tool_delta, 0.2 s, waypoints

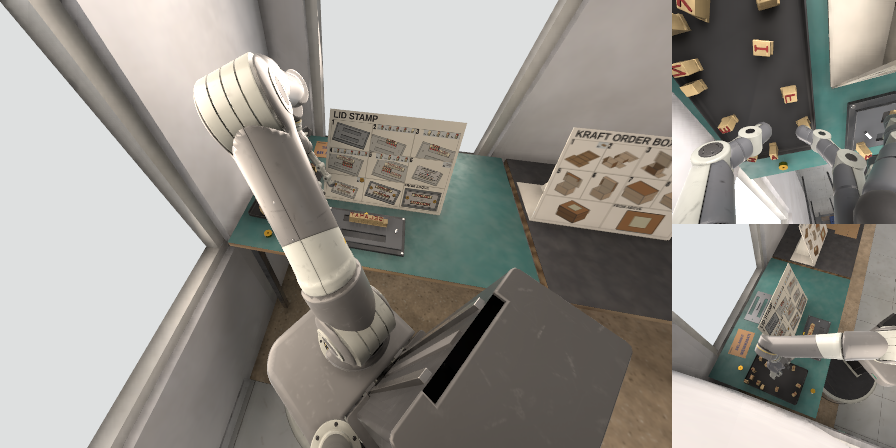R -140 595 619, -5 97 -22, 87 -7 -48, 32, tips 0 -29 176, 30 124 157, 0 27 178, -30 124 157. Base. Head -42 54. Camera 679, 0 81 59, 100 0 0

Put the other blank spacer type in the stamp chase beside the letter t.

R525439491505503522501t500501500i500500500m500499500r500500500 B500500500
